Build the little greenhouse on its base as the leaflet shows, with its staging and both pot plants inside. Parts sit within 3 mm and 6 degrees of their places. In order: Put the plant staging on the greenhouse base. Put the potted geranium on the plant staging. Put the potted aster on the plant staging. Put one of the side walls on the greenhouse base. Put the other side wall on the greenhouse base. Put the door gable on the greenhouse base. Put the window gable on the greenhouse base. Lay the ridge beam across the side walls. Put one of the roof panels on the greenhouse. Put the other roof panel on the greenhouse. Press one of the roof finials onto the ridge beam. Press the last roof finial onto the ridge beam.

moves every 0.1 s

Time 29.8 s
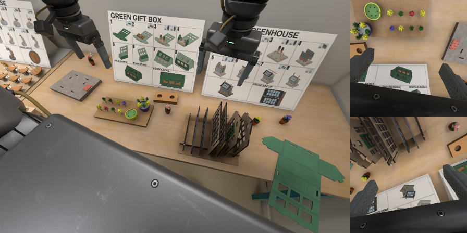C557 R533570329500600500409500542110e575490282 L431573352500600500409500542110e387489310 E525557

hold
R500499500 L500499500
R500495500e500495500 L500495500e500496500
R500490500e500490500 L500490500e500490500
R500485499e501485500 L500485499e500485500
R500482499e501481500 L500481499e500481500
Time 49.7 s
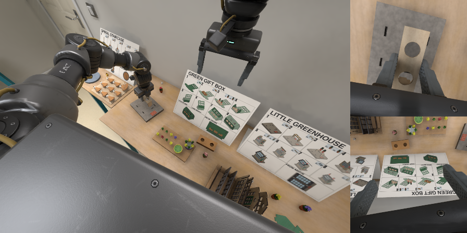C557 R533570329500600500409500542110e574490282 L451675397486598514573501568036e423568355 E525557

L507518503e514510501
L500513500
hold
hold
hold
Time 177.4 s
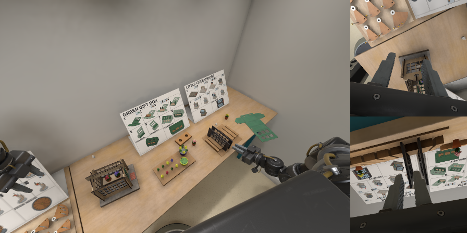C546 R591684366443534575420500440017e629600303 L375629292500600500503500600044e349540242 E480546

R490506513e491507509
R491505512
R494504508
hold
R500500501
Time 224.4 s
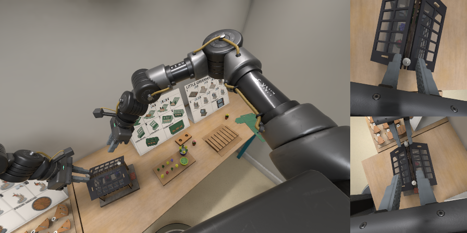C546 R436617321445580474457500590027e533538347 L408647305540590519543500410026e350552248 E480546

L512456486
L522456471
L527461464
L525467466
L515481479
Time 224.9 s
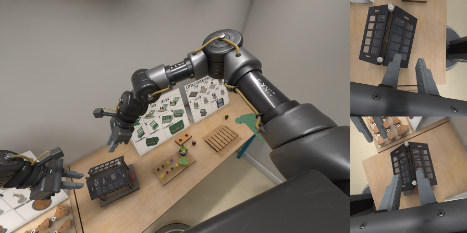C546 R436616321445580474457500590027e533538347 L417628293540590520544501410026e348543240 E480546

hold
L501500499
hold
hold
hold
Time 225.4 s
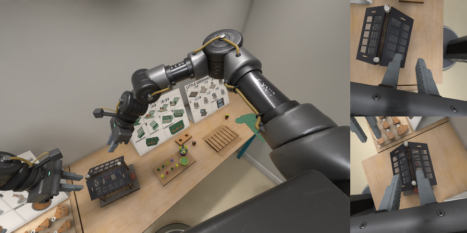C546 R436617321445580474457500590027e533538347 L418627291540590520544500410026e348542239 E480546

hold
hold
hold
hold
hold
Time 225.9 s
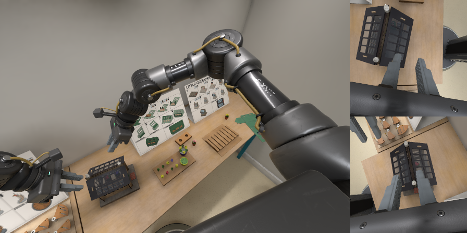C546 R436617321445580474457500590027e533538347 L418627291540590519543500410026e348542239 E480546

hold
hold
hold
hold
hold
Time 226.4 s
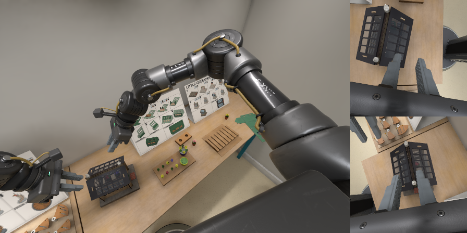C546 R436617321445580474457500590027e533538347 L418627291540590519543500410026e348542239 E480546

done
